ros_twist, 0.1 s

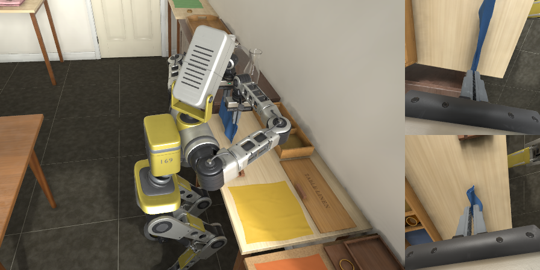R 306 155 137, 0 0 -100, -99 11 0, 6. L 327 338 135, 0 -1 -100, -99 12 -1, 2. Base. Camera -198 -786 936, 26 71 -65, 95 -29 6

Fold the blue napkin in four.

right_twist: {linear: {x: 0.162, y: -0.017, z: -0.102}, angular: {x: 0.00, y: 0.00, z: 0.00}}
right_gripper: {position: 0.007}
left_twist: {linear: {x: 0.159, y: -0.015, z: -0.095}, angular: {x: 0.00, y: 0.00, z: 0.00}}
left_gripper: {position: 0.004}
cmd_vel: {linear: {x: 0.000, y: 0.000}, angular: {z: 0.00}}
